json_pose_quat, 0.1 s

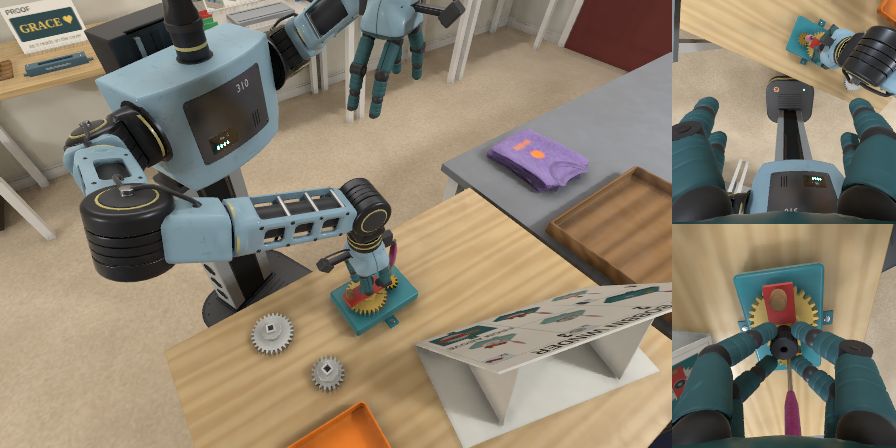R 495 -65 923, 3 8 -100, -87 49 1, 12, tips 18 -14 131, 19 14 131, -19 14 131, -19 -14 131. L 440 56 1262, 0 0 -100, 0 -100 0, 112, tips 19 66 131, 19 -66 131, -19 -66 131, -19 66 131. Base. Camera 677 -405 1531, -39 53 -75, 82 57 -3
{"right": {"position": [0.495, -0.065, 0.923], "rotation": [0.034, -0.505, 0.862, 0.024], "gripper": 0.012, "thumb": [0.018, -0.014, 0.131], "index": [0.019, 0.014, 0.131], "middle": [-0.019, 0.014, 0.131], "ring": [-0.019, -0.014, 0.131]}, "left": {"position": [0.440, 0.056, 1.262], "rotation": [0.001, -1.000, 0.000, 0.001], "gripper": 0.112, "thumb": [0.019, 0.066, 0.131], "index": [0.019, -0.066, 0.131], "middle": [-0.019, -0.066, 0.131], "ring": [-0.019, 0.066, 0.131]}, "base": [0.000, 0.000, 0.000]}

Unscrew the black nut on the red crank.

{"right": {"position": [0.495, -0.065, 0.921], "rotation": [0.022, -0.208, 0.977, 0.031]}}
